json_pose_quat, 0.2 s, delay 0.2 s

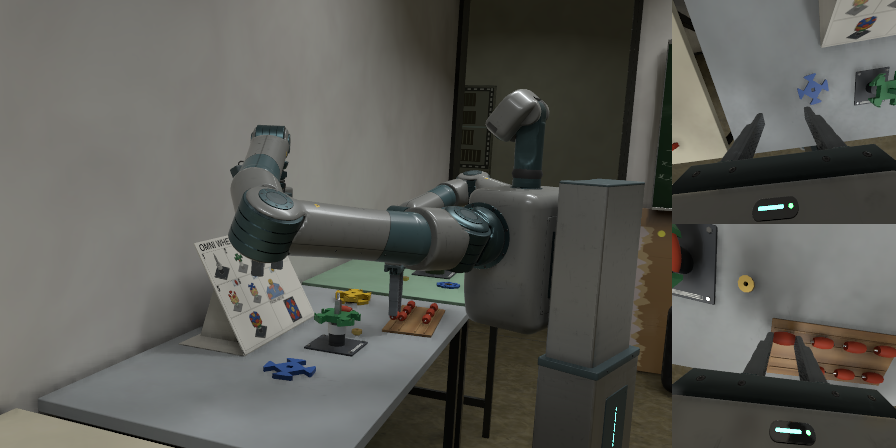R 482 -114 62, 0 0 -100, 44 -90 0, 39. L 400 444 263, 0 0 -100, 34 -94 0, 75. Base. Camera -627 1360 540, 67 -73 -13, -73 -68 4
{"right": {"position": [0.482, -0.114, 0.062], "rotation": [0.001, 0.975, 0.224, -0.001], "gripper": 0.039}, "left": {"position": [0.400, 0.444, 0.263], "rotation": [0.001, 0.985, 0.175, 0.000], "gripper": 0.075}, "base": [0.000, 0.000, 0.000]}

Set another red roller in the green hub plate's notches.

{"right": {"position": [0.468, -0.032, 0.111], "rotation": [0.000, 0.979, 0.205, -0.001], "gripper": 0.000}, "left": {"position": [0.400, 0.445, 0.263]}, "base": [0.000, 0.000, -0.001]}
